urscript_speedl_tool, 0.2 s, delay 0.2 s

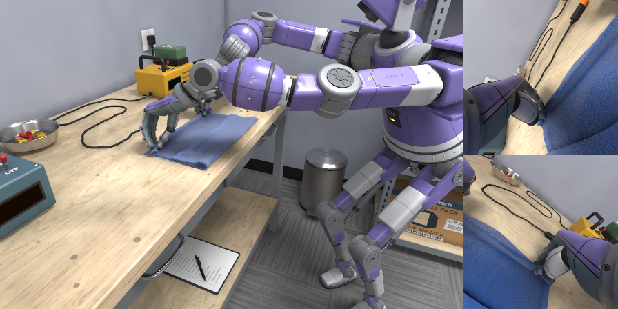R -100 362 924, -2 100 0, -93 -2 37, 0, tips 15 37 125, 21 51 126, 5 49 125, -12 47 122. L -192 363 706, -25 91 -32, 88 8 -46, 0, tips 15 -40 124, 19 -57 124, 3 -50 127, -12 -48 122. Camera 1039, 0 49 87, 100 0 0

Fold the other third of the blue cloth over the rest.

speedl(in_tool([0.011, -0.084, -0.124, -0.02, 0.08, -0.04]), a=5) # right
rq_move(255) # right
set_thumb([0.000, 0.000, 0.000]) # right
set_index([0.000, 0.000, 0.000]) # right
set_middle([0.000, 0.000, 0.000]) # right
set_ring([0.000, 0.000, 0.000]) # right
speedl(in_tool([-0.040, 0.066, -0.120, 0.01, 0.35, -0.07]), a=5) # left
rq_move(255) # left
set_thumb([0.000, 0.000, 0.000]) # left
set_index([0.000, 0.000, 0.000]) # left
set_middle([0.000, 0.000, 0.000]) # left
set_ring([0.000, 0.000, 0.000]) # left
